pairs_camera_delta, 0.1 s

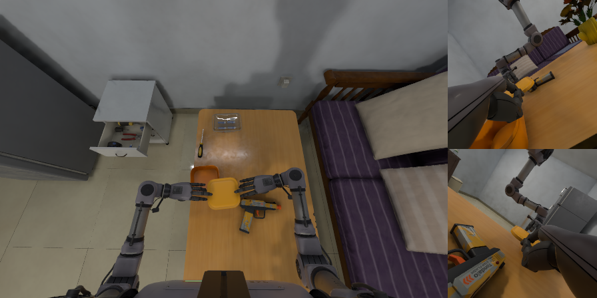R 134 217 746, -45 45 77, -87 -4 -49, 24, tips 28 79 95, 25 101 126, 5 135 117, -16 102 122, -40 102 103. L -137 239 737, 47 37 80, -88 18 43, 22, tips 28 -80 94, 25 -101 126, 5 -134 117, -15 -99 123, -40 -102 103. Base. Head 0 69. Camera 989, 0 -36 -93

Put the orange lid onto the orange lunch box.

R: position x=-4 y=-1 z=+0 rotation rx=+0.3 ry=+0.0 rz=-0.3 grip=-15 thumb thumb_x=+0 thumb_y=+4 thumb_z=-5 index index_x=+9 index_y=+2 index_z=-1 middle middle_x=+0 middle_y=-1 middle_z=+0 ring ring_x=-11 ring_y=+12 ring_z=-4 | L: position x=+4 y=-1 z=+0 rotation rx=-0.1 ry=+0.0 rz=+0.2 grip=-1 thumb thumb_x=+1 thumb_y=-3 thumb_z=-4 index index_x=+1 index_y=-5 index_z=-1 middle middle_x=+0 middle_y=+0 middle_z=+0 ring ring_x=-1 ring_y=-7 ring_z=-2 | base forward=+0 left=+0 turn_left=+0.0
